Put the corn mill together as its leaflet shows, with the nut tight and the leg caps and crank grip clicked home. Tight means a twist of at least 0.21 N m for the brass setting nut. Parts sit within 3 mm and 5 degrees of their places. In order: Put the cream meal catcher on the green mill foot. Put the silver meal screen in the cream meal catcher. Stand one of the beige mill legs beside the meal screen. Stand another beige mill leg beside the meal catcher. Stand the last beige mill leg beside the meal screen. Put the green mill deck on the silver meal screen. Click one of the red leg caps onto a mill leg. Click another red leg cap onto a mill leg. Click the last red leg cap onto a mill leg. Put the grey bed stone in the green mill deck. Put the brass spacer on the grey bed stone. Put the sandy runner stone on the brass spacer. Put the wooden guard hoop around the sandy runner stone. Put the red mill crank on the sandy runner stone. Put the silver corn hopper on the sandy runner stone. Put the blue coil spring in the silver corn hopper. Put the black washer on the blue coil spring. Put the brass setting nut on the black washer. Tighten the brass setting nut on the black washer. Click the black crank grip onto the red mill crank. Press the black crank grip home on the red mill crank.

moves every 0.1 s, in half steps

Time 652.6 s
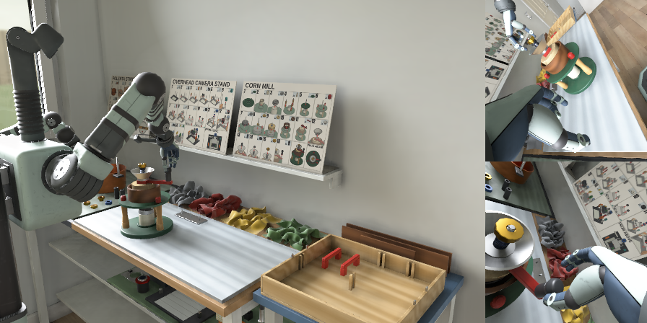C515 R432604622501600500521500598053t513506605i520571606m505572605r492534556e436525534 L347622650500600500403499524040t513497604i513425606m505464562r492466555e266581633

R500500500
Rt499501499
R500498500t499502499
hold
Rt500503500
Rt500504500
hold
Rt500505500
R502498500
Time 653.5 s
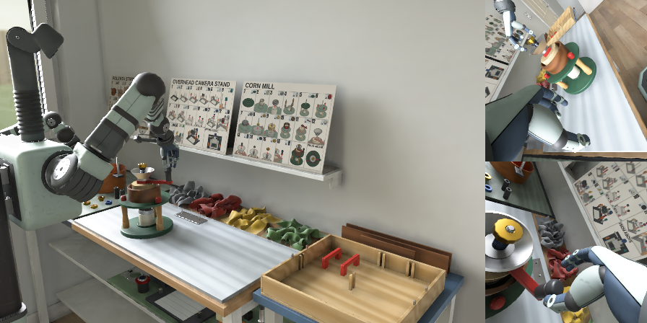C515 R432604622501600500521500598053t512505604i520571606m505572605r492534556e436526534 L347622650500600500403499524040t513497604i513425606m505464562r492466555e266581633

hold
Rt500506501
R502498500
hold
R502500502t500506500
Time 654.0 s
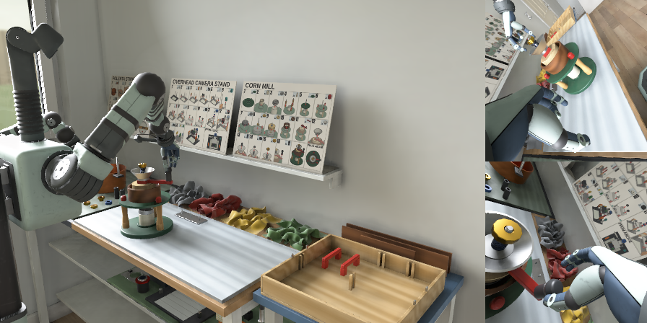C515 R432604623501600500521500598053t512506605i520571606m505572605r492534556e436526534 L347622650500600500403500524040t513497604i513425606m505464562r492466555e266581633

Rt500506500
R500500502
Rt500507500
hold
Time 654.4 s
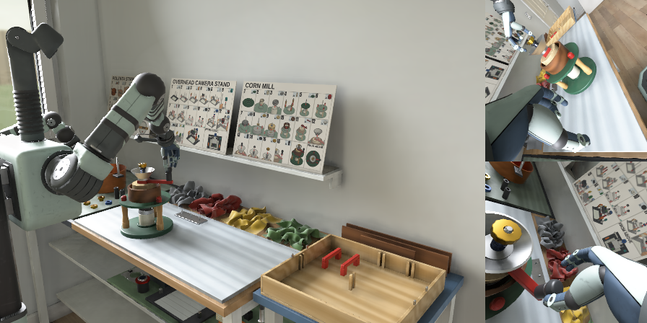C515 R432604623501600500521500598053t512506605i520571606m505572605r492534556e436526535 L347622650500600500403499524040t513497604i513425606m505464562r492466555e266581633

hold
Rt501508500
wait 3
R500500498t501508499
R499502494t501509499
R499500492
R499500492
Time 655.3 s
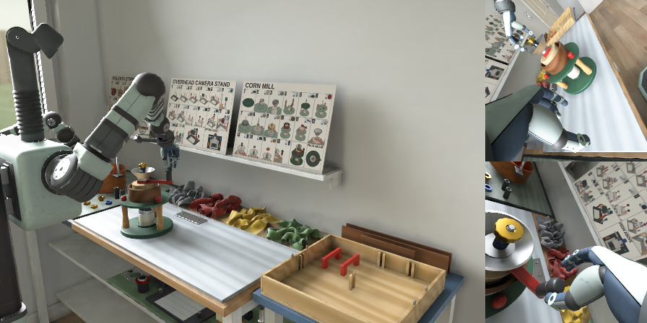C515 R432604622501600500521500598050t512509604i520571606m505572605r492534556e436526534 L347622650500600500403499524040t513497604i513425606m505464562r492466555e266581633

R501500492t501506500
R498498490
R498498488t501504500
R498498486t501503500
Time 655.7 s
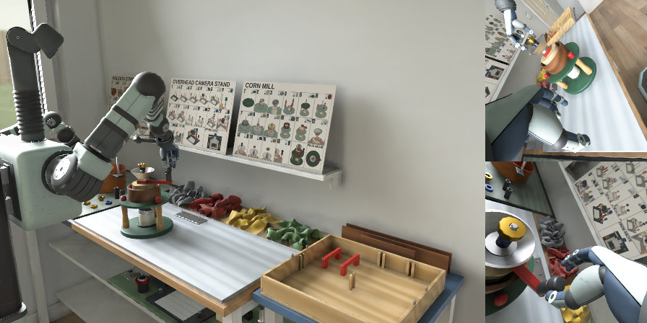C515 R432604621501600500521500598047t513511604i520571606m505572605r492534556e436525533 L347622650500600500403499524040t513497604i513425606m505464562r492466555e266581633

R498488488t501501500
R499476492t500499501
R499464492t499495501
R500458488t499495500
